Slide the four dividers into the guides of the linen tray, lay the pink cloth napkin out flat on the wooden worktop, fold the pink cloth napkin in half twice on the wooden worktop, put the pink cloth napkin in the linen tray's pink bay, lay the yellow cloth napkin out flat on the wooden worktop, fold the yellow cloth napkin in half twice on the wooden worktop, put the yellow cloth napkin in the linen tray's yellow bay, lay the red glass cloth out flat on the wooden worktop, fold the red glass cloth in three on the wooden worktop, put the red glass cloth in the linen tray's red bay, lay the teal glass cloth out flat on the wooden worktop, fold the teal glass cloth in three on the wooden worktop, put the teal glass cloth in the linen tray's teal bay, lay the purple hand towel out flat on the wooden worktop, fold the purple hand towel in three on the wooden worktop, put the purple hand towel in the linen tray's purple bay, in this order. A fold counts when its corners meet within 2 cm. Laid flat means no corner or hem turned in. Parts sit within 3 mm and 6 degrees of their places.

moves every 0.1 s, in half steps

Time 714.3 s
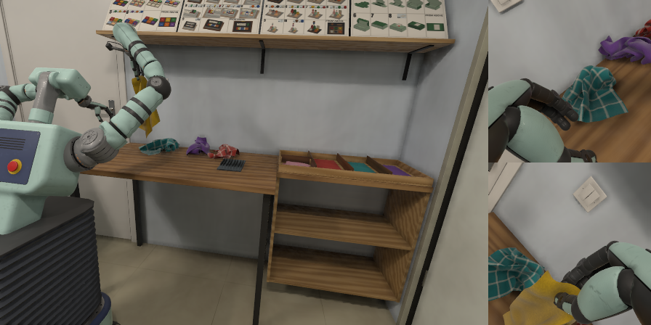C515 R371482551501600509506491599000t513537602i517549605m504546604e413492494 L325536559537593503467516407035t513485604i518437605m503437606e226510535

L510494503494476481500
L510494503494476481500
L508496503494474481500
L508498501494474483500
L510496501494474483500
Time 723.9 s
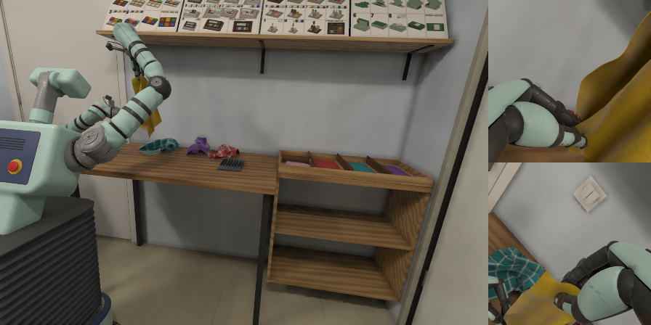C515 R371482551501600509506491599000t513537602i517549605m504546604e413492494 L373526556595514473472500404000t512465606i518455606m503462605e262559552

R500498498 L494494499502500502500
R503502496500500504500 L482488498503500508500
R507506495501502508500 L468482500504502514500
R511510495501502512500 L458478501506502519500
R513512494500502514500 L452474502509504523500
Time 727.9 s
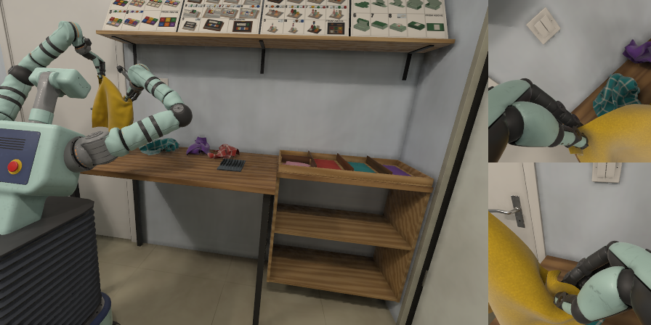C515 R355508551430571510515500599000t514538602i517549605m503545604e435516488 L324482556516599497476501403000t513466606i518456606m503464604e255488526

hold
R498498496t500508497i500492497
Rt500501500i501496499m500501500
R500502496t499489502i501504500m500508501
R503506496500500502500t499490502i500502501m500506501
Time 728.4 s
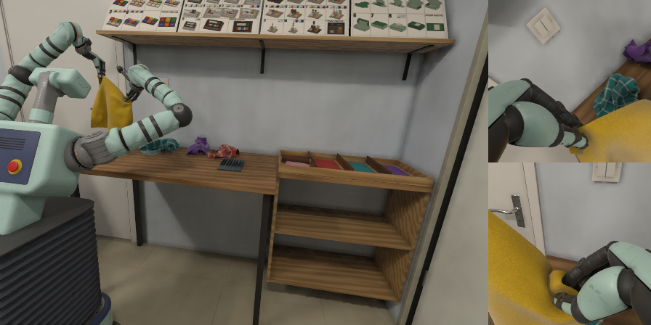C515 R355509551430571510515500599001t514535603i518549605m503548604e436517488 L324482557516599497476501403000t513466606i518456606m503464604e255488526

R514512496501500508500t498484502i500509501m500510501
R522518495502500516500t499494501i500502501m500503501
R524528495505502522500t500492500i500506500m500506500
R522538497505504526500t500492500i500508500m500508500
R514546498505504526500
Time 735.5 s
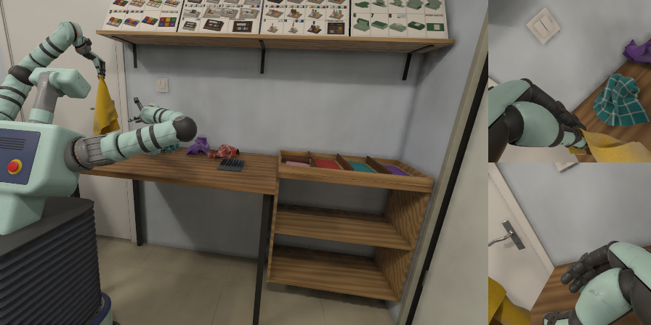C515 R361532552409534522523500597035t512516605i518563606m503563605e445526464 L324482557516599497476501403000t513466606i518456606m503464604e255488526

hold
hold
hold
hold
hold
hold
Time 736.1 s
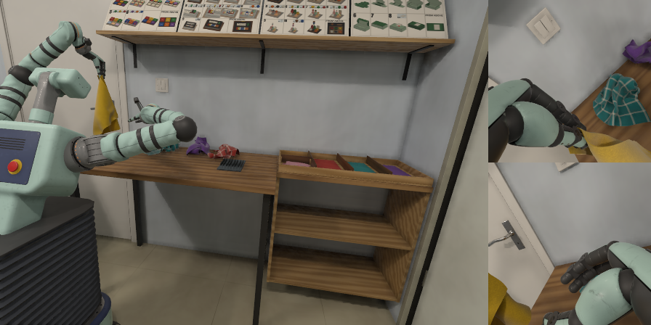C515 R361532552409534522523500597035t512516605i518563606m503563605e445526464 L324482557516599497476501403000t513466606i518456606m503464604e255488526

R496496498500498500500 L496498498502506500500
R496494500500496500500 L496498500504512502500
R496494502500494502500 L496498500504518502500
R496496502500492502500 L496500500506524501500
R496496502502492502500 L496500502506528501500
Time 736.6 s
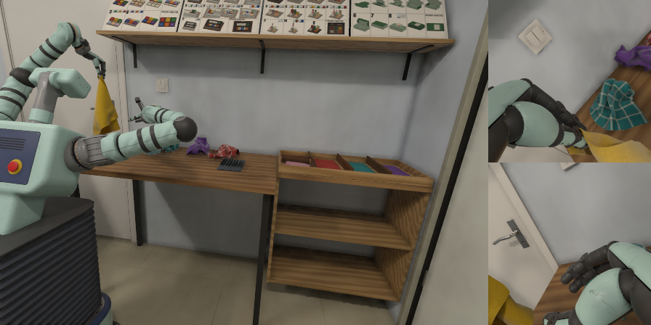C515 R361532553407533518519500598035t512516605i518563606m503563605e445526466 L324482557515599498463504407000t513466606i518456606m503463604e254490528

R496496500502492502500 L494498503506528501500
R496496500500494504500 L494498503506528501500
R496496502500494504500i500499500 L496498502508526501500
R496496502500492502500 L496500502506526501500
R498494502500492502500 L496500502506528503500e507524521
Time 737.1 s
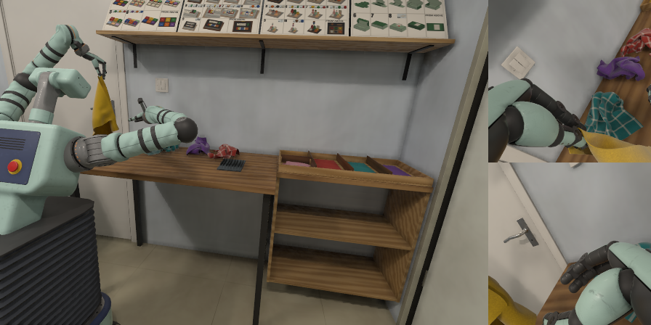C515 R361531553405530511512500599035t512515605i518563606m503563605e445527468 L323483558513599501440509420000t513466606i518456606m503463604e253495533

R498494502500492502500 L496498500508528503500e509524521
R496496502500492502500t500501500 L496498500506526501500
R496496502500494504500 L496498502506526501500
R496496502500494504500 L496498502506528501500
R496496502502492502500 L496498500506528501500i498518492
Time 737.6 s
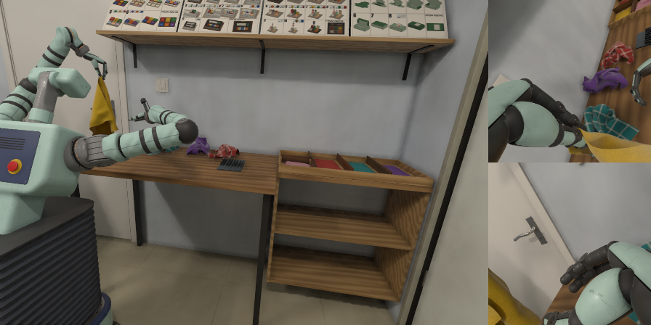C515 R360531554404528506506500600034t512516605i518562606m503563605e445529470 L323483560512599504423512437000t513466606i518456606m503463604e254500537

R496496502502492502500 L496498500508528503500
R494496503500492502500 L496498502508526503500
R494494503500494502500 L496498502507526505500
R492494503500494502500 L496500502507526507500
R492494503500494504500 L496500502507526507500
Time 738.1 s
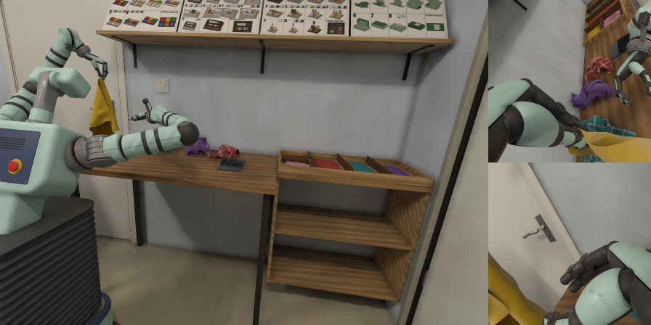C515 R359530556403526498498499600034t512516605i518562606m503563605e445532474 L323483561509599509408512462000t513466606i518457606m504464604e257502539

R491496505498494504500 L496498500509526507500
R491496505498492502500 L496496502509526507500
R490494503500492502500 L496498502507526507500
R490494503500494502500 L496498500507526507500
R488494503500494502500 L496498502509526509500
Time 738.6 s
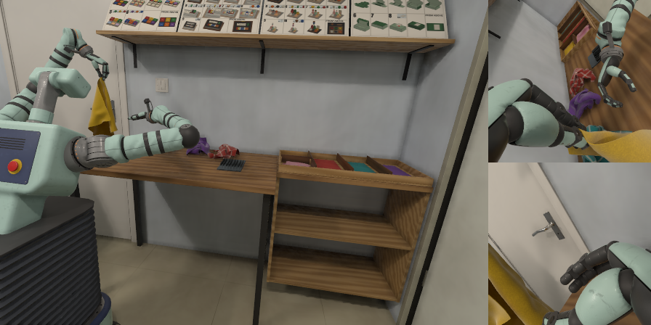C515 R357530557403523492491500600034t512516605i518562606m503563605e445535479 L322484562505599514401507488000t513467606i518457606m504464604e261502538

R490494503500494504500 L496498502509526509500
R490496503500494504500 L496500502509526507500
R490494503500494502500e495526527 L496500502509524507500
R491494505500494502500e493530529 L496498500507524507500
R491496505500494502500e493526527 L498498500507526509500
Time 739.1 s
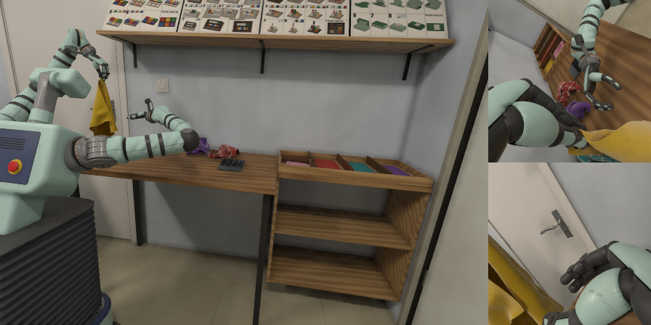C515 R355529559403521486485500599034t512516605i518562606m503563606e444540484 L322484564502598521401500512000t513467606i518457606m504464604e265500537

R490494503500494504500e493524527 L496498500509526509500
R490496501498492504500e493526527 L496500502509526507500
R490494503e493522523 L497498504507520505500
R492492501500498500500e492516517 L496494498504514503500
R494496497502498500500e493514513
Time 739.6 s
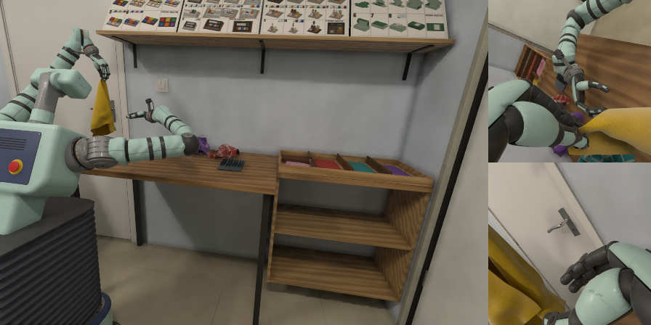C515 R353528560404518481480500598034t512516605i518562606m503563605e442545489 L322484565501596526406492533000t513467606i518457606m504464604e270497534

L495498495502502502500
hold
L498498500
hold
hold
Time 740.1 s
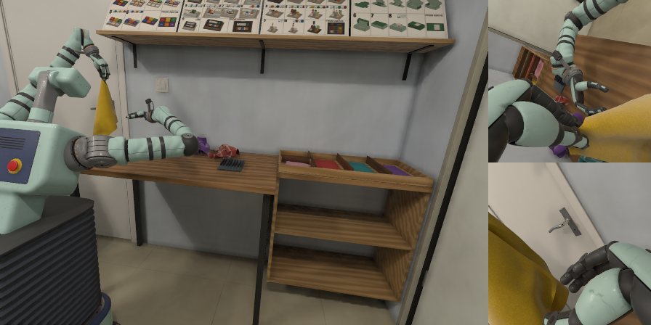C515 R353528560404518480480499598034t512516605i518562606m503563605e442546490 L322484566501596527406491533000t513467606i518457606m504464604e270497533

hold
hold
L496500497
hold
hold
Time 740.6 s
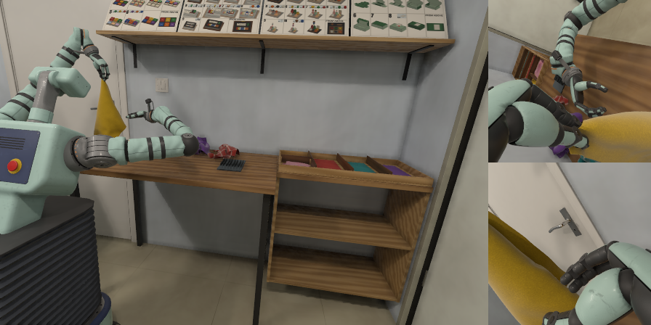C515 R353528560404518480480499598034t512516605i518562606m503563605e442546490 L322484565500596527406491533000t513467606i518457606m504464604e269497534

hold
hold
hold
hold
hold
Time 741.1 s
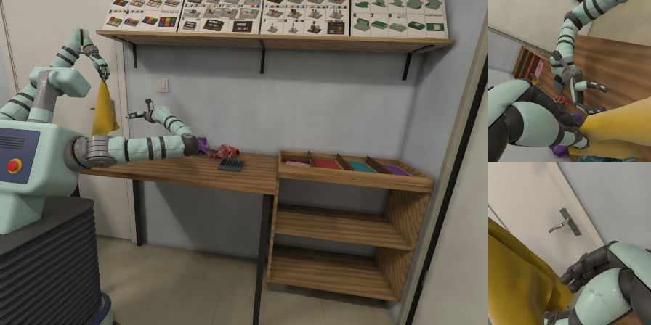C515 R353528560404518480480499598034t512516605i518562606m503563605e442545489 L322484565501596527406491533000t513467606i518457606m504464604e269497534

hold
hold
hold
hold
hold
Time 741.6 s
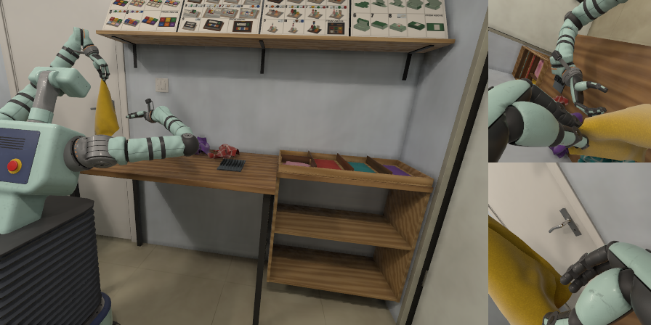C515 R353528560404518480480499598034t512516605i518562606m503563605e442545489 L322484565501596527406491533000t513467606i518457606m504464604e270497534

hold
hold
hold
hold
hold
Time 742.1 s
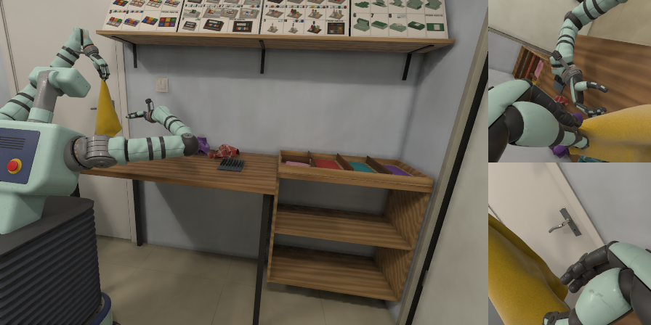C515 R353528560404518480480499598034t512516605i518562606m503563605e442545489 L322484565501596527406491533000t513467606i518457606m504464604e270497534

hold
hold
hold
hold
hold
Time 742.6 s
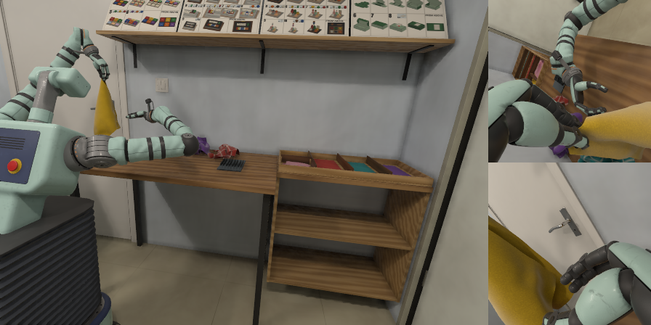C515 R353528560404518480480499598034t512516605i518562606m503563605e442545489 L322484565501596527406491533000t513467606i518457606m504464604e270497534

hold
hold
hold
hold
hold
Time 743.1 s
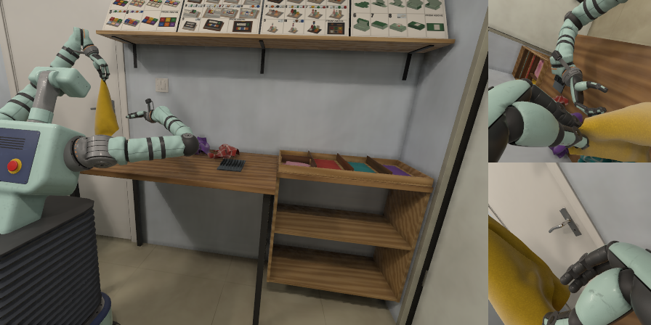C515 R353528560404518480480499598034t512516605i518562606m503563605e442545489 L322484565501596527406491533000t513467606i518457606m504464604e270497534

hold
hold
hold
hold
hold
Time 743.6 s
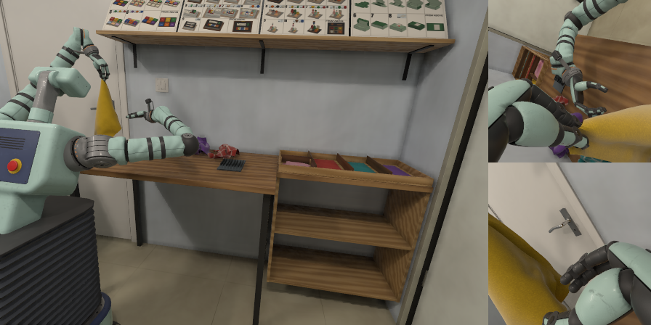C515 R353528560404518480480499598034t512516605i518562606m503563605e442545489 L322484565501596527406491533000t513467606i518457606m504464604e270497534

hold
hold
hold
hold
hold
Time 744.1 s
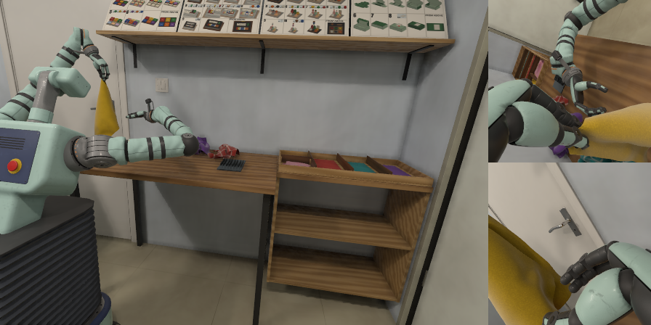C515 R353528560404518480480499598034t512516605i518562606m503563605e442545489 L322484565501596527406491533000t513467606i518457606m504464604e270497534

hold
hold
hold
hold
hold
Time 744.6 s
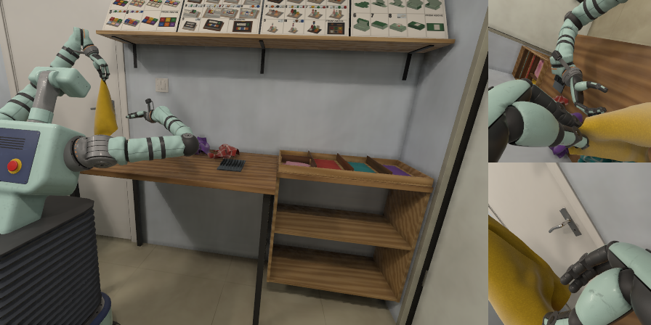C515 R353528560404518480480499598034t512516605i518562606m503563605e442545489 L322484565501596527406491533000t513467606i518457606m504464604e270497534

hold
hold
hold
hold
hold
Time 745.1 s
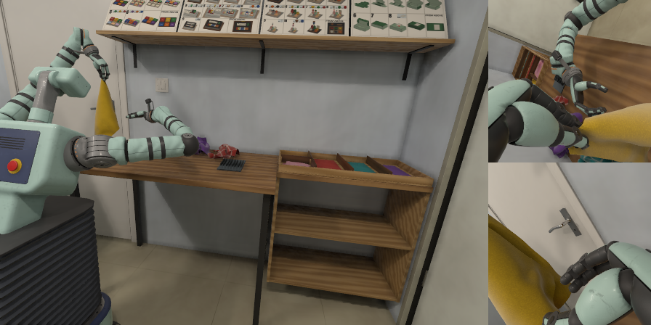C515 R353528560404518480480499598034t512516605i518562606m503563605e442545489 L322484565501596527406491533000t513467606i518457606m504464604e270497534

hold
hold
hold
hold
hold
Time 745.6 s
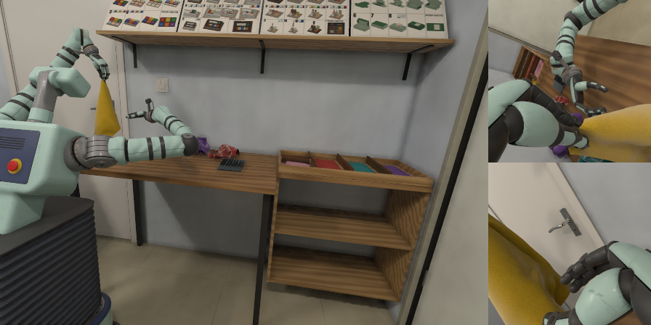C515 R353528560404518480480499598034t512516605i518562606m503563605e442545489 L322484565501596527406491533000t513467606i518457606m504464604e270497534

hold
R495496507500494500500
R494494517498488500500
R495494523498482500500e472540556 L496498498
R493494525500476500500e462550567
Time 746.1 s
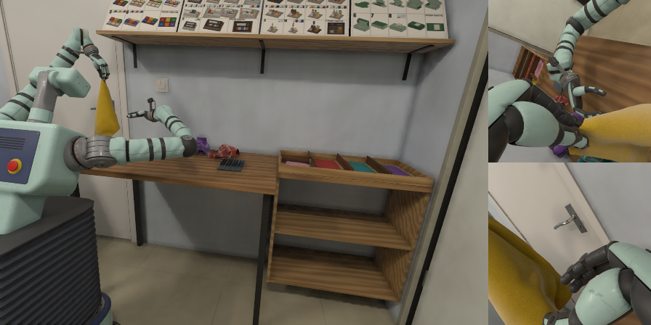C515 R353528562405518474474500596034t512516605i518562606m503563605e439550496 L322484565501596527406491533000t513467606i518457606m504464604e270497534

R491494529500474500500e452544568
R491492527500476500500e448532567
R489494526500476500500e443526563
R489496527500474502500e439520562
R487496530500474502500e433508560
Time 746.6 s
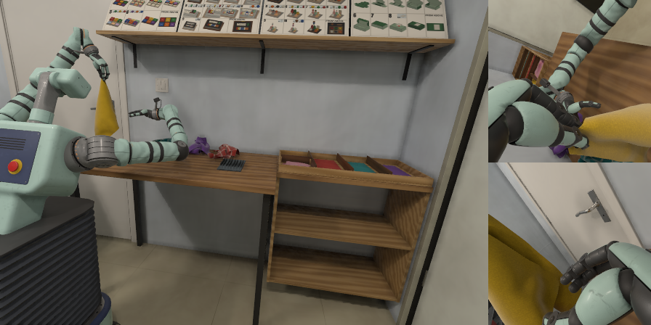C515 R351527571416517449449500586034t512516605i518562606m503563605e425558514 L322484565501596527406491533000t513467606i518457606m504464604e270497533

R483498530500476500500e429502559
R479498529502476498500e420496558
R479498527502474498500e408494557
R481498526500474500500e398486553
R483500526500476500500e395470545
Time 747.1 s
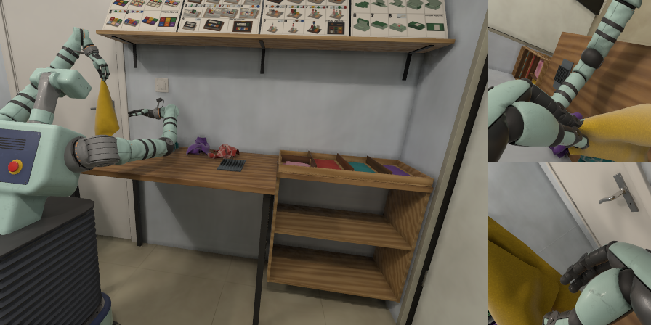C515 R347527579431517430429500570034t512516605i518562606m503563605e402557529 L322484565501596527406491533000t513467606i518457606m504464604e270497533

R486498520502482500500e409454533
R485500512500486498500e430450521
R488500501500492498500
R496498497
hold
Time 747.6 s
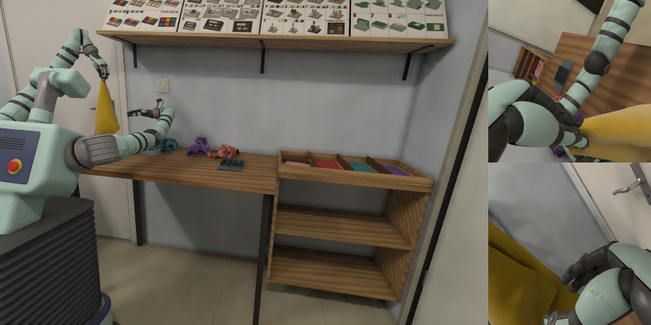C515 R345528583439517423421500562034t512516605i518562606m503563605e388549534 L321484565501596527406491533000t513467606i518457606m504464604e270497534

hold
hold
hold
R499498492
hold
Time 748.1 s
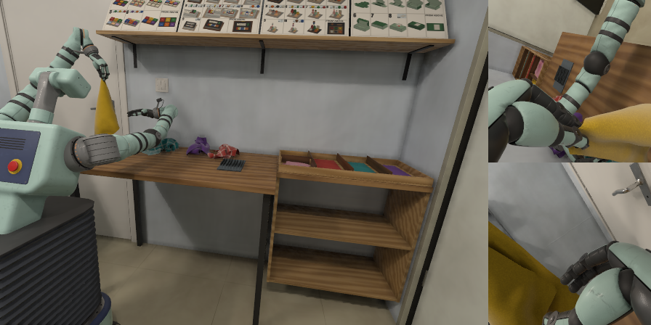C515 R345528583439517423422500562034t512516605i518562606m503563605e388550534 L321484565501596527406491533000t513467606i518457606m504464604e270497534

hold
R499496494
hold
hold
R503494492502504498500 L498498496502498498500
R508488487505508493500 L498496496505498495500
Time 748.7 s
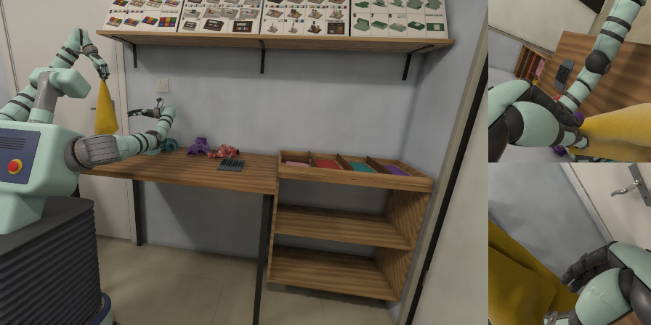C515 R346528582437519424423500564034t512516605i518562606m503563605e389551533 L321484565501596528406492532000t513467606i518457606m504464604e269497534

R512486482509512489500e512518497 L500496496509496495500
R512484482511516489500 L501496494513494492500
R514480480511518489500 L499496494513494492500
R516478480510518487500 L498496496513496492500
R516480480510518487500 L498496496513496492500
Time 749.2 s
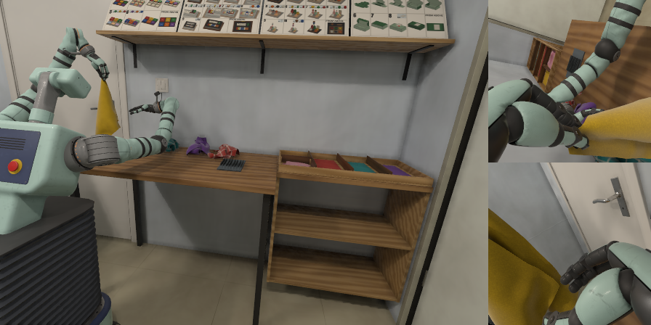C515 R350524578429534438434502575034t512516605i518562606m503563605e396556531 L322484565506591540404495527000t513467606i518457606m504464604e266502538

R516480480510518487500 L497496494513494492500
R514482480510518487500 L498496496513494492500
R514480482510516487500 L498496496513494492500
R514482482510516487500 L498496496513494492500
R514482480510518487500 L498496496513494492500
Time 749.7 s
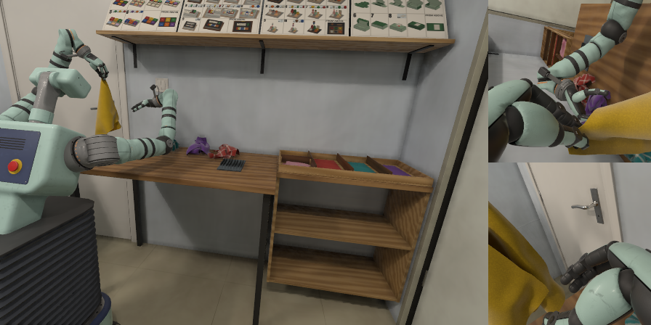C515 R354520574426549455449502586034t512516605i518562606m503563605e404556528 L322483565510585552402499521000t513467606i518457606m504464604e263507541

R513484478511518489500 L500496496513494492500
R512486478507520491500 L500496496515494494500
R509490477503522494500 L499496494518494496500
R507494473502524498500 L497496494518494498500
R507496471500524498500 L500496496518494498500
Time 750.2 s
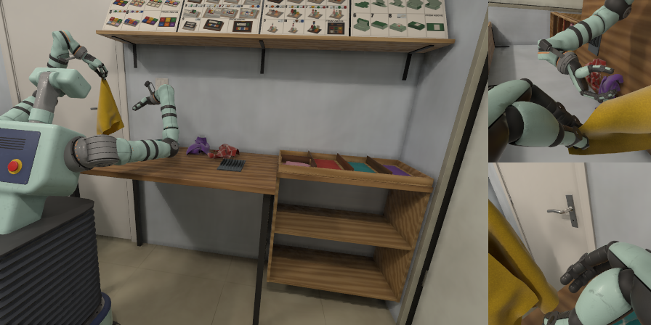C515 R356518569422555472466500594034t512516605i518562606m503563605e412558524 L322483565510576564401501515000t513467606i518457606m504464604e261510544

R507496471500524498500 L500494496518494498500
R507496471500524498500 L497494494518494498500
R507496471500524498500 L497496494518494498500
R505498473502524498500 L498496496520494498500
R503498475502522498500 L500496496518494498500
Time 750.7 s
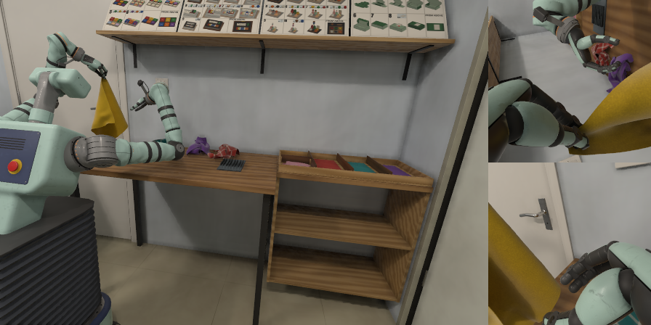C515 R359518562418557494492500600034t512516605i518562606m503563605e421559517 L322482565508562578400501509000t513467606i518457606m504464604e261513545

R501496478500518498500 L500496496514494500500
R502498482500514500500 L500496496510496501500
R501498488e502506498 L498496498506498499500
Re495504505
hold
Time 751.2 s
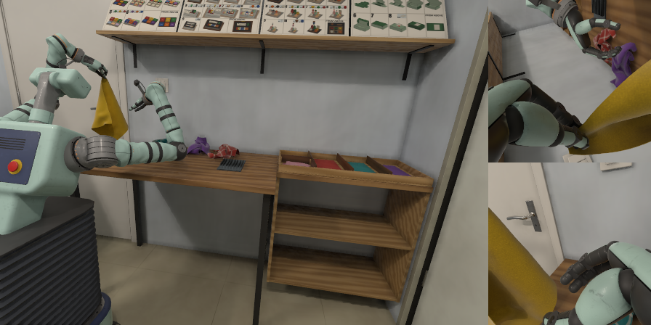C515 R359518559418557500500500600034t512516605i518562606m503563605e424559514 L322481565506557582400500506000t513467606i518457606m504464604e261514546

hold
hold
hold
R498496500 L500496496
hold
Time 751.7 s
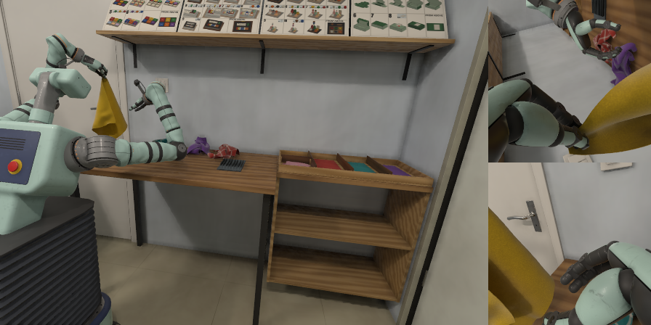C515 R359518559418557500500500600034t512516605i518562606m503563605e424558514 L322481565506557582400500506000t513467606i518457606m504464604e261514545

hold
hold
hold
hold
hold
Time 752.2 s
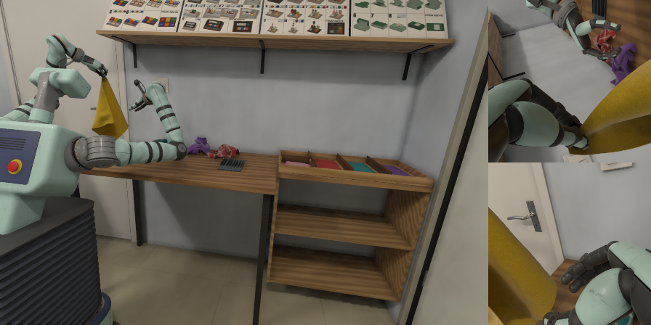C515 R359518559418557500500500600034t512516605i518562606m503563605e424558515 L322481565506557582400500506000t513467606i518457606m504464604e261514545

hold
hold
hold
hold
hold
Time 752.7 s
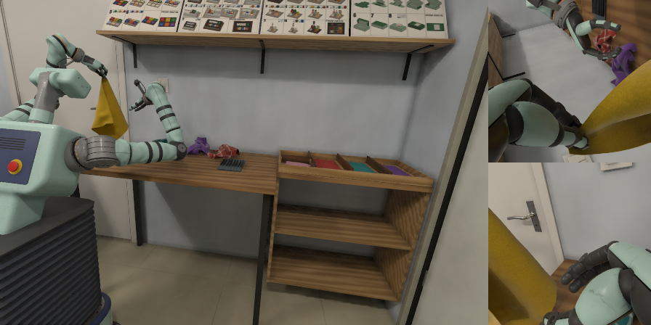C515 R359518559418557500500500600034t512516605i518562606m503563605e424558515 L322481565506557582400500506000t513467606i518457606m504464604e261514545

hold
hold
hold
hold
hold
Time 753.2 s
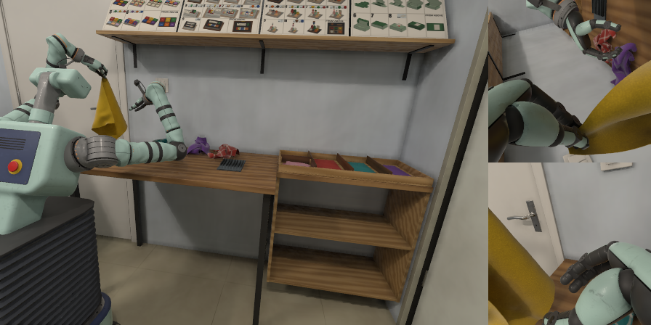C515 R359518559418557500500500600034t512516605i518562606m503563605e424558515 L322481565506557582400500506000t513467606i518457606m504464604e261514545

hold
hold
hold
hold
hold
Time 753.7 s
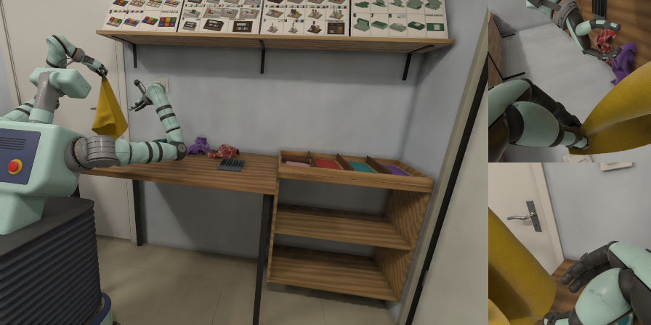C515 R359518559418557500500500600034t512516605i518562606m503563605e424558515 L322481565506557582400500506000t513467606i518457606m504464604e261514545

hold
hold
hold
hold
hold
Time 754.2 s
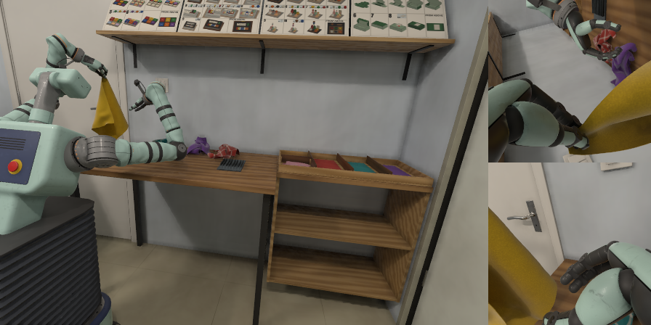C515 R359518559418557500500500600034t512516605i518562606m503563605e424558515 L322481565506557582400500506000t513467606i518457606m504464604e261514545

hold
hold
hold
hold
hold
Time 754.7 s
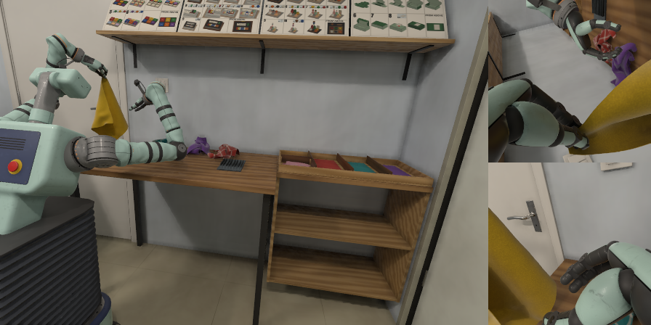C515 R359518559418557500500500600034t512516605i518562606m503563605e424558515 L322481565506557582400500506000t513467606i518457606m504464604e261514545

hold
hold
hold
hold
hold
hold
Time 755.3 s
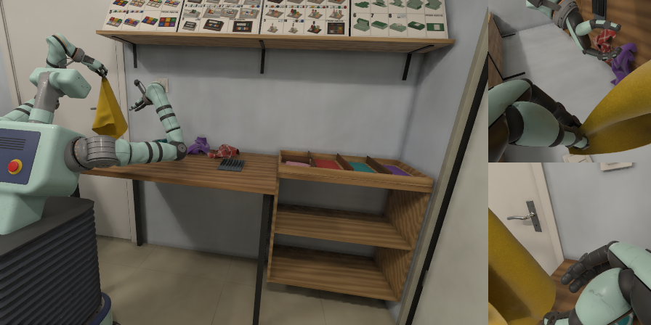C515 R359518559418557500500500600034t512516605i518562606m503563605e424558515 L322481565506557582400500506000t513467606i518457606m504464604e261514545

hold
hold
Re520484481
R498496498500500498500e545460458
Re552446445
Re547442442
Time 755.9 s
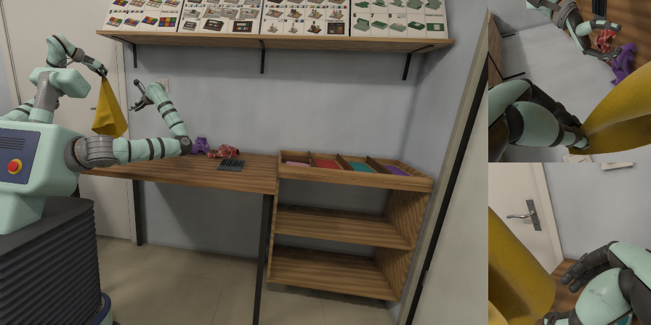C515 R359518559419558500500500600034t512516605i518562606m503563605e432550507 L322481565506557582400500506000t513467606i518457606m504464604e261514545

Re539440443
Re530440446
Re522440449
Re513444456
hold
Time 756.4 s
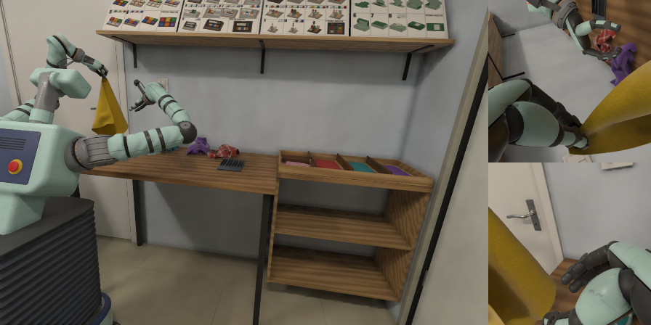C515 R359518560419558500500500600034t512516605i518562606m503563605e439534492 L322481565505557582400500506000t513467606i518457606m504464604e261514545

R500494496
hold
hold
hold
hold
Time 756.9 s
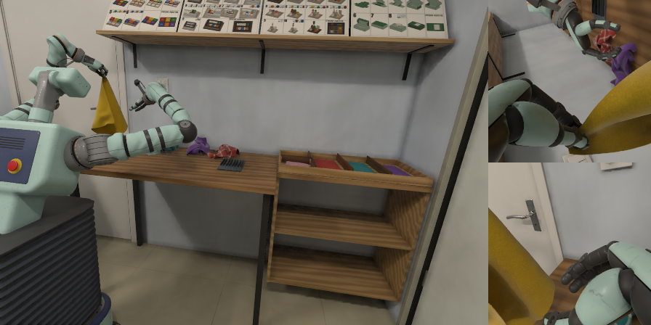C515 R359518560418558500500500600034t512516605i518562606m503563605e440533491 L322481565506557582400500506000t513467606i518457606m504464604e261514545

R489506495500498504500
R481518496499496510500e504514500
R475530497498494514500
R469538496498492518500
R467542494500490520500
